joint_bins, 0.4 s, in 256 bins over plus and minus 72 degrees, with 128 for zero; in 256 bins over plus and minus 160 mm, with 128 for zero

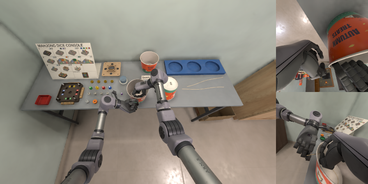R joints 42 -12 56 45 -100 -57, 544 8 915, -36 25 -90, 19 96 20, 0, tips 16 40 108, 21 50 109, 5 45 62, -12 43 56, -28 40 51. L joints 16 1 66 -116 86 -77, 504 -6 913, 21 -97 15, 27 20 94, 5, tips 16 -32 108, 22 -60 109, 5 -43 74, -11 -41 66, -27 -37 59. Torso joints 502. Base. Head 0 62. Camera 224 0 1596, 47 0 -88, 0 -100 0

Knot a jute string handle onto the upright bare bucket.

128 128 128 128 128 128 1 128 128 128 128 128 128 128 128 128 128 128 128 128 128 128 129 127 127 127 128 128 11 128 127 128 128 129 128 128 128 128 128 128 128 128 128 128 128 128 128 128 128 128
